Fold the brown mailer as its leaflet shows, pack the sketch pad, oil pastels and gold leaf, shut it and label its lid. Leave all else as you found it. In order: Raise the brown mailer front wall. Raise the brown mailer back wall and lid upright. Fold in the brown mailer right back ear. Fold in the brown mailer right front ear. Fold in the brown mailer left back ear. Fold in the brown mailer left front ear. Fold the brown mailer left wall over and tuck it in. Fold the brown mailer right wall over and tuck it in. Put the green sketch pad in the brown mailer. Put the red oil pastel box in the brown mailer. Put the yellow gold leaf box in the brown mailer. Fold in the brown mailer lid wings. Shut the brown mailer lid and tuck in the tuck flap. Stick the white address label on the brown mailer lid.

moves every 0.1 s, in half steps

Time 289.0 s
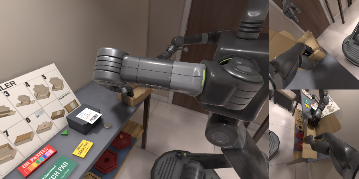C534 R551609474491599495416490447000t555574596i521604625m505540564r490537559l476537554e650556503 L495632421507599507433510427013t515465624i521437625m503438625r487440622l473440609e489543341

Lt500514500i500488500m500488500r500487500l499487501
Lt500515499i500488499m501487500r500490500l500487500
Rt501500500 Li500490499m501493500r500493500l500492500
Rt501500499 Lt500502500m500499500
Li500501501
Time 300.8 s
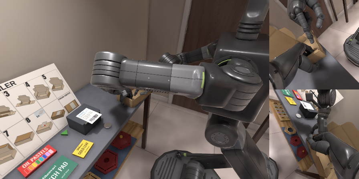C534 R520618421496600500400496491000t556574594i523606624m505540564r490537559l472536555e588592487 L493635419507599507437510423033t515477624i521429625m504429625r488428622l473426609e488544339

R550498552499482508500 L506496508496500505500t500513500i500486500m500487500r500488500l500490500e501498509
R561500567497478510500 L507496510496500505500t500516500i500484500m500484500r500484500l500487500
R568500577495474511500l501500500 L508496511495500506500t500518500i500483500m500483500r500484500l500487498
R566498578495474511500t498500502 L507496510494500505500t500518500i500486500m500483500r500484499l500487496e503496515
R564498577497474512500 L507496510494500505500t500517498i500487499m500483500r500484500l500487494
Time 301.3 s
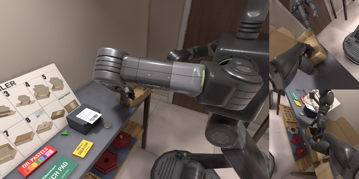C534 R534618438488599496405487473000t556574595i523606624m505540564r490537559l473536555e615584500 L495634422503600503437504422086t515504625i521404626m504402625r488403622l473406608e489543342

R560500573497476512500l501501500 L506496508495500504500t500511498i500491499r500490500l499489495
R557518562497486512500t499499501 L506498508495500504500i500494499r500493500l499492496
R554534554497496512500 L504496509496500505500i500496499l499496498
R556550551495504511500l501500500 L506496508496500505500
R559554551497506512500t500500499 L507496510496500505500
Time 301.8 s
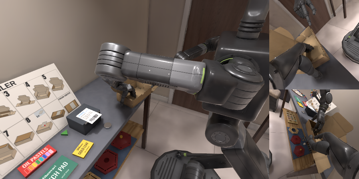C534 R547625452479597492408477467000t554573596i523606624m505540564r490537559l474537555e643568503 L496634424500600499437499422096t515512623i521394624m504394625r488393622l472396602e490541346

R561554550497506512500t501501499 L506496508495500504500e503494515
R557552545497506512500l501500500 L509496509495500504500
R546544536497506510500t501501499 L505496504495500504500
R533536528497504507500t501500499 L502494503e502498506
R526532523497504507500t501500499
